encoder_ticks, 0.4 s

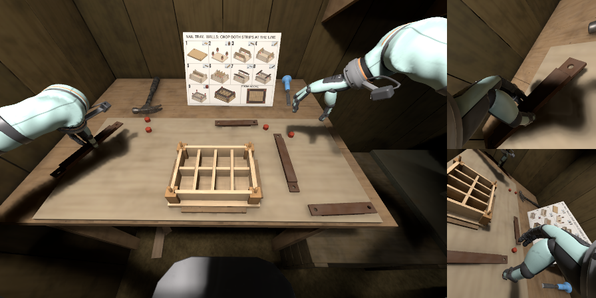R joints 81 82 -56 103 130 -74 5, 515 -239 185, 0 0 -100, 57 82 0, 60, tips 13 3 105, 20 75 105, 6 75 105. L joints 53 83 -41 110 99 -127 150, 484 443 82, 0 0 -100, -35 -94 0, 25, tips 13 -17 104, 17 -53 106, 3 -54 105. Torso joints 222. Base. Head 1 42. Camera 154 1 460, 63 1 -77, 1 -100 0
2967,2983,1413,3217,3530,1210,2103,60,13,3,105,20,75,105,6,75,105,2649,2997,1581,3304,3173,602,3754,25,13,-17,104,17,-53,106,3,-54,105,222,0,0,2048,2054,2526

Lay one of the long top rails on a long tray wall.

2964,2982,1412,3217,3528,1213,2101,61,13,3,105,20,75,105,5,75,105,2738,2920,1557,3424,3241,504,3788,10,15,-36,100,17,-41,102,4,-49,104,224,0,0,2048,2055,2526
